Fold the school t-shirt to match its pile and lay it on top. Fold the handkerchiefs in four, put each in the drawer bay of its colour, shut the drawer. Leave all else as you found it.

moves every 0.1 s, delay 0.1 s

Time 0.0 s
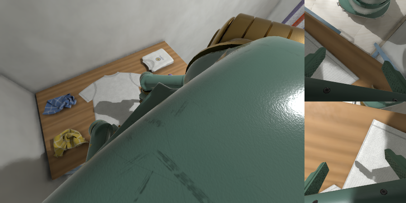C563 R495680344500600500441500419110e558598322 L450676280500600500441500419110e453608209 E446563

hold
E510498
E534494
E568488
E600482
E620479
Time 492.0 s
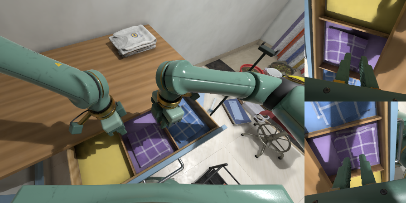C557 R509607297490599487548493413018e586565299 L472607291518598492454516587018e400517294 E500557

R503484526502501503500 L478482521503500501500
R503486525502501502500 L480485519e481499484
R503489520502500502500 L483488515502499500500e481506486
R502491515 L486490512502499500500e485507487
R501495508 L491494506e493501493
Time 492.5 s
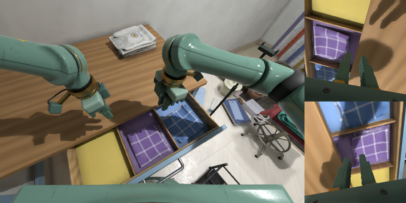C557 R510599311486599490548498412018e587560300 L461598302518598497453512588018e388515284 E500557

Le499498498
hold
hold
hold
B500501506
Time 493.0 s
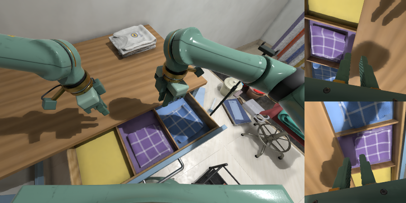C557 R510598313485598491548499412018e587559300 L459597303517598498453511587018e386515282 E500557

B499503518
B498505531
R499499499 B498506544
B497508554
B496509564
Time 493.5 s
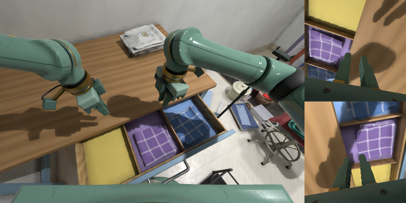C557 R510598313485598491548499412018e587559300 L459597303517598498453510587018e386515283 E500557

B496510570
B496511575
B495512577
B495512577
B496511575
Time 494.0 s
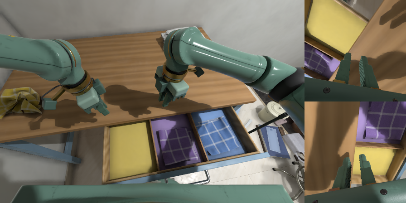C557 R510598313485598491548499412018e587559300 L459597303517598498453511587018e386515282 E500557

B496510570
B496509563
B497508553
B498507542
B499505529
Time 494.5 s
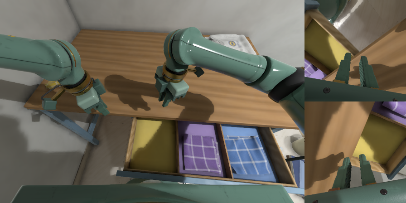C557 R510598313486599491548499412018e588559300 L459597303518598498453511587018e386515283 E500557

B499502516
hold
hold
hold
hold
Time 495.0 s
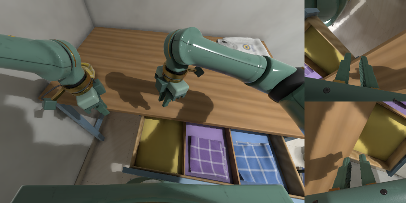C557 R510598313485599491548499412018e587559300 L459597303517598498453510587018e386515283 E500557

hold
hold
L499499501500499500518
L498498503500497500500
L497497505500496501500
L496497506500496501500
